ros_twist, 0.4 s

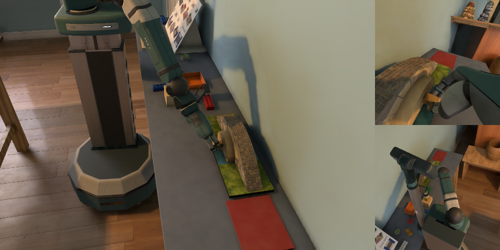R 621 496 848, -4 50 -87, 100 9 0, 13, tips 15 32 124, 21 60 125, 4 60 125. Base. Camera 1415 321 1565, -78 7 -62, 9 100 1

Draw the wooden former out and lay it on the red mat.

twist: {linear: {x: 0.001, y: -0.007, z: 0.000}, angular: {x: 0.00, y: 0.00, z: 0.00}}
gripper: {position: 0.000}
thumb: {thumb_x: 0.000, thumb_y: 0.000, thumb_z: 0.000}
index: {index_x: 0.000, index_y: 0.000, index_z: 0.000}
middle: {middle_x: 0.000, middle_y: 0.000, middle_z: 0.000}
cmd_vel: {linear: {x: 0.000, y: 0.000}, angular: {z: 0.000}}
